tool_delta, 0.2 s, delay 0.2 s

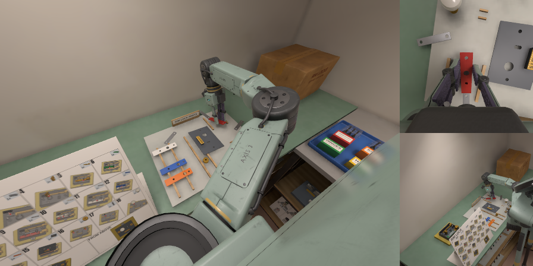R 97 491 538, 21 95 -25, -75 0 -66, 26. Base. Head -30 48. Camera 541, 0 74 67, 100 0 0

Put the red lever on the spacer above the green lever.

R509515477501500497494 B500500500
